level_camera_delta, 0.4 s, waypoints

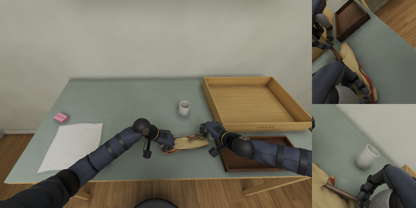R 242 614 332, -9 97 24, -33 -26 91, 0, tips 13 45 121, 21 52 122, 8 56 123, -10 43 56, -22 42 51. L 50 658 275, 1 100 0, -100 1 -6, 0, tips 15 -42 122, 16 -57 124, 6 -44 69, -10 -41 61, -21 -40 56. Base. Head 0 49. Camera 674, 0 75 66, 100 0 0

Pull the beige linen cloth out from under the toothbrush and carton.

R505495503500500500500t507526485i500490496m498487493r500500500l500500500 L464499491500500501500t501491497i502514495m500500499r500499499l500499499 B500500500
